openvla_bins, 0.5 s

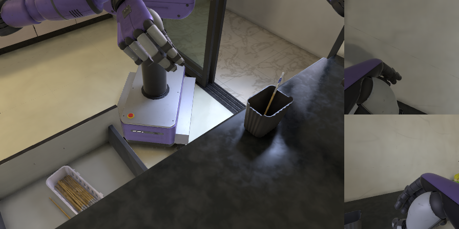R 10 -173 845, 65 70 30, -9 46 -88, 27, tips 27 55 216, 41 108 218, 11 108 218, -17 71 113, -38 69 102. L 601 -71 743, -37 91 -20, -89 -29 35, 168, tips 26 19 216, 37 -182 218, 7 -183 219, -22 -184 213, -49 -181 180. Camera 970, 0 -67 -74

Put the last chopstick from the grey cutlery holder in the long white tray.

184 144 111 122 112 113 49 127 122 130 128 133 129 128 132 129 128 127 132 128 127 132 128 128 128 128 128 128 255 128 128 128 128 128 128 128 128 128 128 128 128 128 128 128
